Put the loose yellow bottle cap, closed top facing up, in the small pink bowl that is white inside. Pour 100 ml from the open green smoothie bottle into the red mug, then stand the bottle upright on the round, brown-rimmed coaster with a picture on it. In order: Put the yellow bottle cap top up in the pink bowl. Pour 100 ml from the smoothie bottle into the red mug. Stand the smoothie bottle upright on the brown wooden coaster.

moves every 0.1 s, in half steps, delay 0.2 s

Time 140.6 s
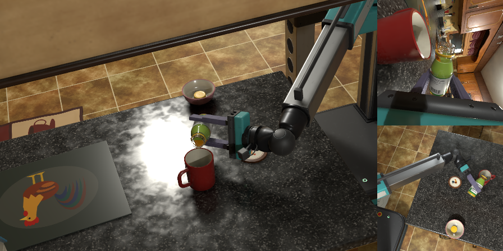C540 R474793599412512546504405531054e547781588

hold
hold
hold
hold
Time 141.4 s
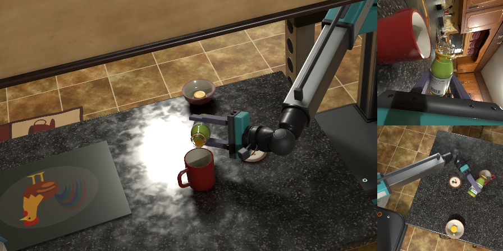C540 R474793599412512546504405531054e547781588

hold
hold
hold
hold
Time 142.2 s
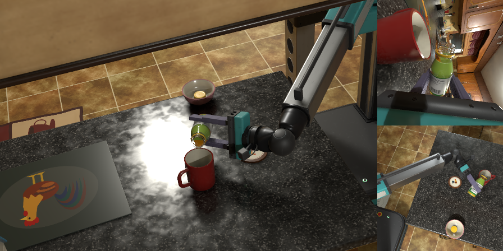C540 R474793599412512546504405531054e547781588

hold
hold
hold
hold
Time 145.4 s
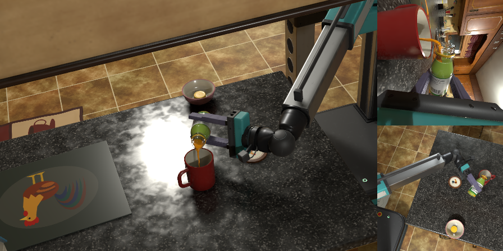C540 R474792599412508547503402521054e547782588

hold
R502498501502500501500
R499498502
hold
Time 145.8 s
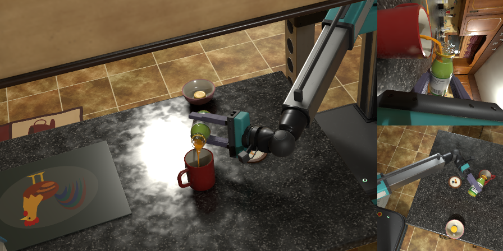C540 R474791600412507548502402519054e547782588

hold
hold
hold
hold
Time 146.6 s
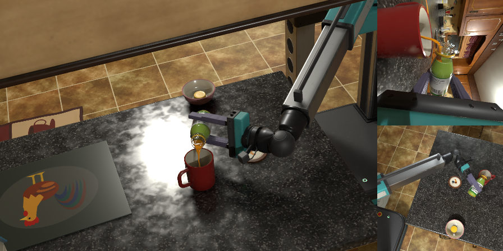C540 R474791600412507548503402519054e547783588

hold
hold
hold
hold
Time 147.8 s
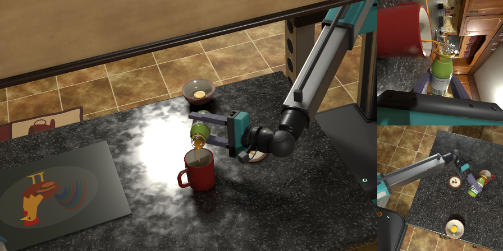C540 R474791600412507548503402519054e547783588

hold
hold
hold
hold
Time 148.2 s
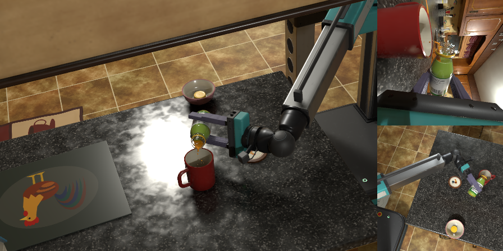C540 R474791600412507548503402519054e547783588

hold
hold
hold
hold
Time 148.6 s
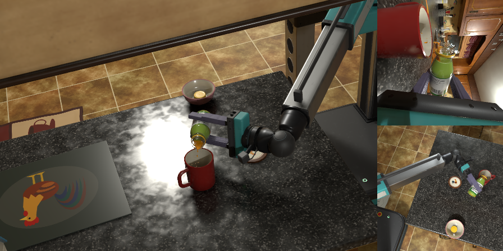C540 R474791600412507548503402519054e547783588

hold
hold
hold
hold
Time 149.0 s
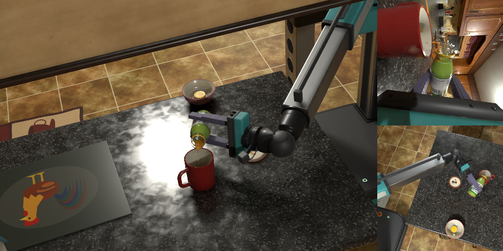C540 R474791600412507548503402519054e547783588

hold
hold
hold
hold
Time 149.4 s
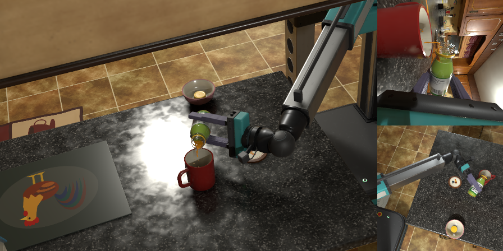C540 R474791600412507548503402519054e547783588

hold
hold
hold
hold
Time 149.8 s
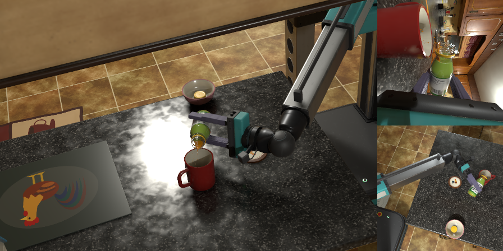C540 R474791600412507548503402519054e547783588

hold
hold
hold
hold
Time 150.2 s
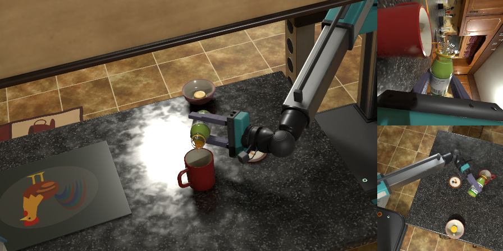C540 R474791600412507548503402519054e547783588

hold
hold
hold
hold
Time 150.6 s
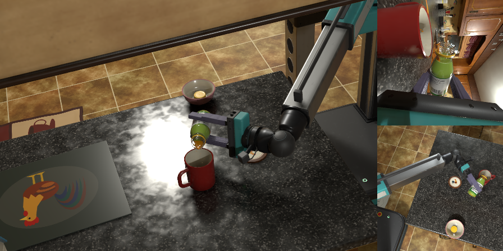C540 R474791600412507548503402519054e547783588

hold
hold
hold
hold
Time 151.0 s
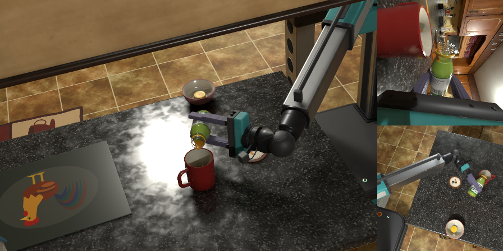C540 R474791600412507548503402519054e547783588

hold
hold
hold
hold
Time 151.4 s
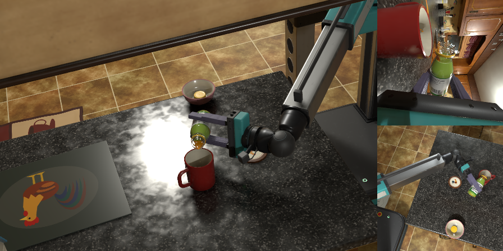C540 R474791600412507548503402519054e547783588

hold
hold
hold
hold
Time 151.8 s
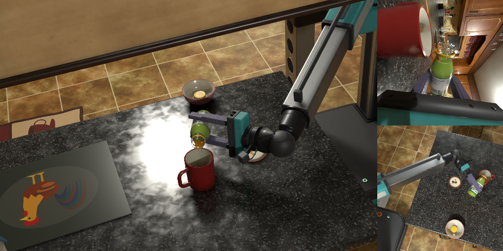C540 R474791600412507548503402519054e547783588

hold
hold
hold
hold
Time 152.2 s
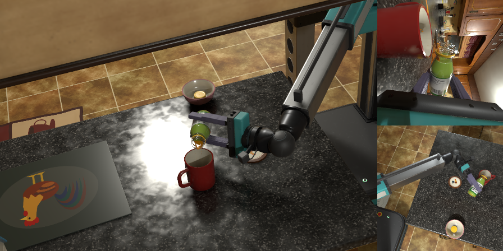C540 R474791600412507548503402519054e547783588

hold
hold
hold
hold
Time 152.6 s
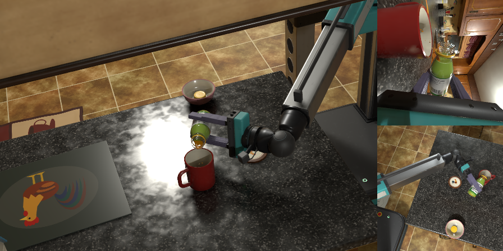C540 R474791600412507548503402519054e547782588

hold
R501496498503500499500
R501494498505500499500
hold
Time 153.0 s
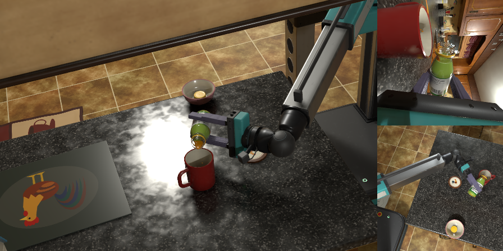C540 R474791600412507548502402518054e547783588

R500496500504500500500
R500496500504500500500
R500494500505500499500
hold
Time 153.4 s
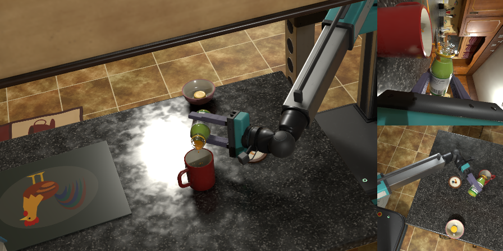C540 R474791599412505548502401515054e547783588

R502494501503500499500
R502496501504500500500
R502496501
R502496501503500499500
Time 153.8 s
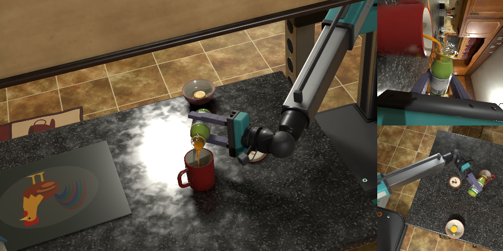C540 R474790600412505548501401512054e547783588

R500496500503500499500
R501496498
hold
hold
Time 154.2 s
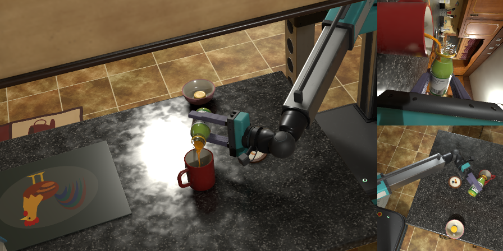C540 R474790600412504548501400509054e547783587

hold
hold
hold
hold
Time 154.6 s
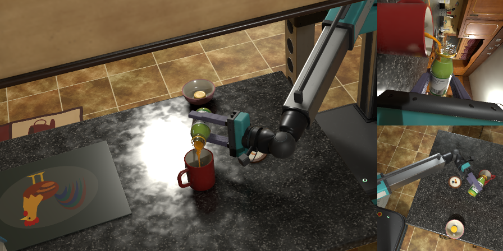C540 R474790599412503548501400509054e547783587

hold
hold
hold
hold
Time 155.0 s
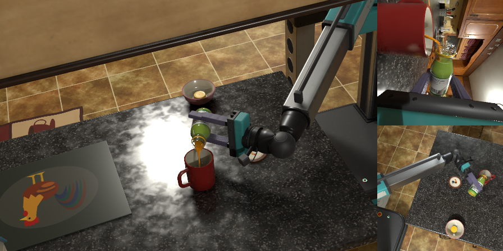C540 R474790599412503548501400509054e547783587

hold
hold
hold
hold
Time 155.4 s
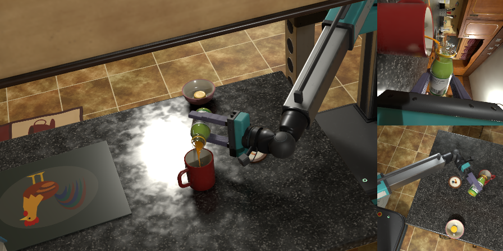C540 R474790599412503548501400509054e547783587

hold
hold
hold
hold
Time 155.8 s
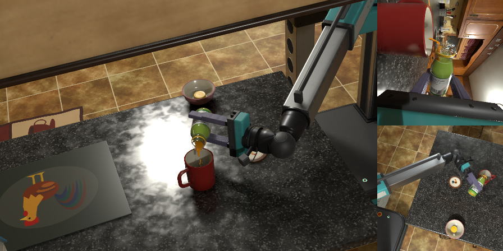C540 R474790599412503548501400509054e547783587

hold
hold
hold
hold
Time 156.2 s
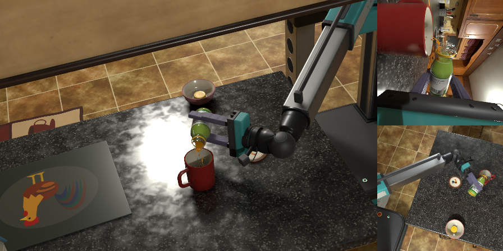C540 R474790599412503548501400509054e547783587

hold
hold
hold
hold
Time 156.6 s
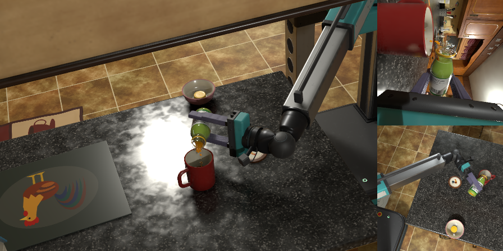C540 R474790599412503548501400509054e547783587

hold
hold
hold
hold
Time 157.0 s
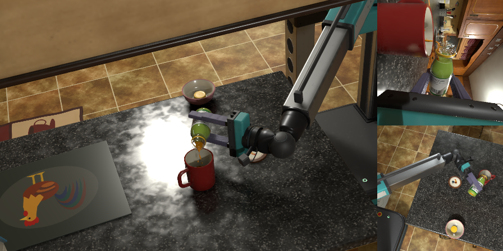C540 R474790599412503548501400509054e547783587

hold
hold
hold
hold
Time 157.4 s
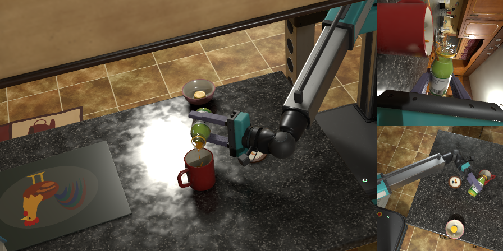C540 R474790599412503548501400509054e547783587

hold
hold
hold
hold
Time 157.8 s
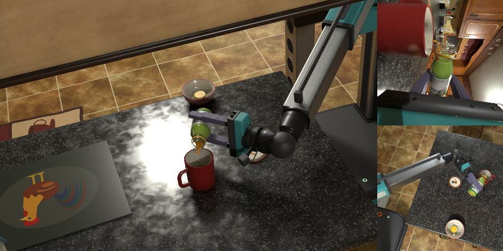C540 R474790599412504548501400509054e547783587

hold
hold
hold
hold
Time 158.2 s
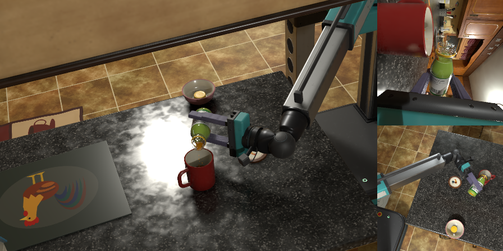C540 R474790599412503548501400509054e547783587

hold
hold
hold
hold
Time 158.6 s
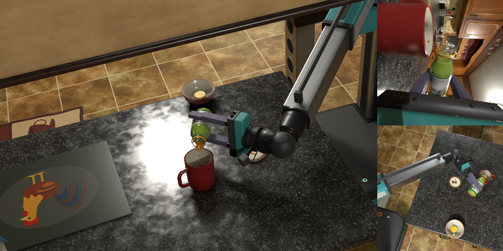C540 R474790599412504548501400509054e547783587

hold
hold
hold
hold
